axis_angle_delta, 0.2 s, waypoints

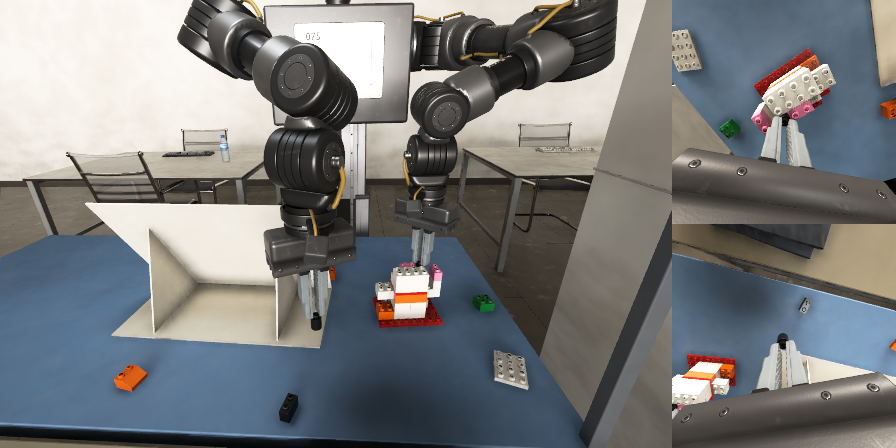R 630 -57 158, 0 0 -100, 37 -93 0, 8. L 435 151 124, 0 0 -100, -69 -72 0, 8. Base. Camera 996 -26 436, -92 1 -38, 2 100 -2

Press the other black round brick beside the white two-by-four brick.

right position: 0.0 0.0 0.0; rotation: 0.04 -0.35 -0.94 0.8; gripper: 0.6
left position: 0.0 0.0 -0.5; rotation: -0.02 0.48 0.88 0.7; gripper: 0.6
base: 0.0 0.0 0.0
